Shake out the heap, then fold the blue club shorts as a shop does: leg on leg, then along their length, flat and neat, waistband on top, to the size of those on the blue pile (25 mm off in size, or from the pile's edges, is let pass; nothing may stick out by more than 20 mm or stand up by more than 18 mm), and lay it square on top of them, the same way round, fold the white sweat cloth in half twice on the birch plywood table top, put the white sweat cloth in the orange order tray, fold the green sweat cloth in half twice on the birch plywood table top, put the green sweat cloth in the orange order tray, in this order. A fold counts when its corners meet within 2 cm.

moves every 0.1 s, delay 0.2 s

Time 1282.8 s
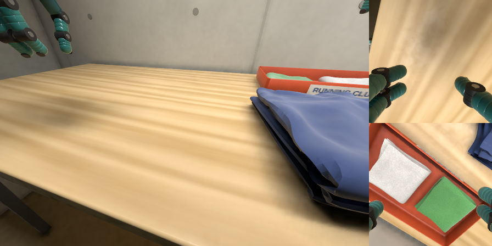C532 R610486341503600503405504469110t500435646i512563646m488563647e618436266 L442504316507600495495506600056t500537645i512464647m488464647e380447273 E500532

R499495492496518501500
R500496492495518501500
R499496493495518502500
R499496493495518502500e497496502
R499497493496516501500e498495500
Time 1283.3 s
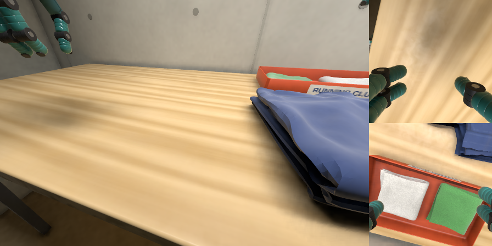C532 R609483337501600493400501504110t500435646i512563646m488563647e617435267 L442504316507600495495506600056t500537645i512464647m488464647e380447273 E500532

R499498494497514501500
R500499496497511501500
R500498498498507501500
R500499499499503500500
R500500499
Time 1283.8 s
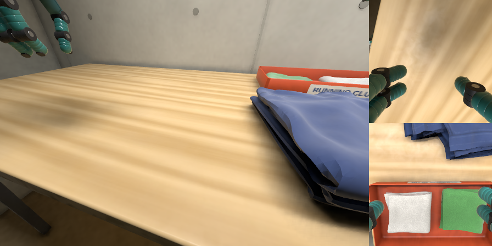C532 R609482334496599487405500530110t500435646i512563646m488563647e617434267 L442504316507600495495506600056t500537645i512464647m488464647e380447273 E500532

hold
hold
hold
B498502499
B495507496
B491512493
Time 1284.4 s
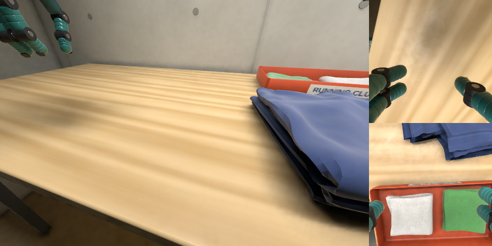C532 R609482333496599487405500531110t500435646i512563646m488563647e617434267 L442504316507600494495506600056t500537645i512464647m488464647e380447273 E500532

B487516490
B483520488
B480524486
B478528484
B476531482
